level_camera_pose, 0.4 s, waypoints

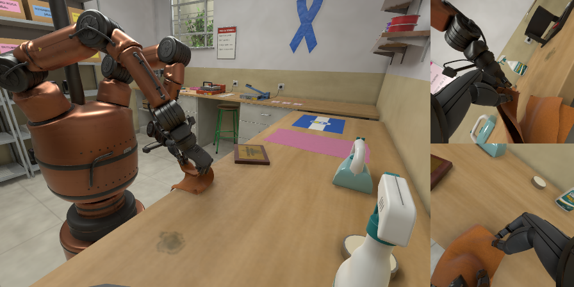R -35 328 600, -4 91 41, 85 24 -46, 0, tips 12 28 104, 15 39 104, 5 38 53, -8 36 47. L -100 312 631, 53 70 -47, -34 69 64, 0, tips 13 -31 106, 21 -43 106, 7 -45 107, -8 -36 47. Camera 1246, 1 36 93, 100 -2 0
R491582400496591541585524454000t500500500i500500500m500500500r500500500 L475578408553570453466569564000t500500500i500500500m500500500r500500500

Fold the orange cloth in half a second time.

R492575400496592539584524452000t503522491i504480489 L476571409542563435455577546000t502475490i496511495m497513493
